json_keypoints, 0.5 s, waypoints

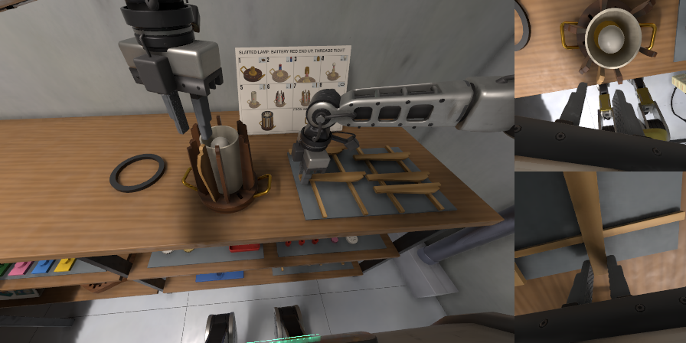R 433 -169 43, 0 0 -100, -100 2 0, 20. L 381 78 256, 1 1 -100, -41 -91 -1, 36. Base. Head -5 48. Camera 119 -7 426, 67 -6 -74, -9 -100 0
{"right": {"points": [432.7, -169.2, 162.8, 452.7, -169.7, 42.8, 412.9, -168.9, 42.7]}, "left": {"points": [380.3, 76.7, 375.7, 369.4, 52.8, 255.3, 392.7, 103.8, 256.1]}, "base": [0.0, 0.0, 0.000], "head": [-0.088, 0.836]}

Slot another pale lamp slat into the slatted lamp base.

{"right": {"points": [444.7, -178.4, 195.2, 438.3, -180.4, 75.0, 419.3, -174.7, 77.6]}, "left": {"points": [378.8, 69.2, 388.7, 377.6, 50.2, 267.0, 382.0, 105.9, 271.1]}}
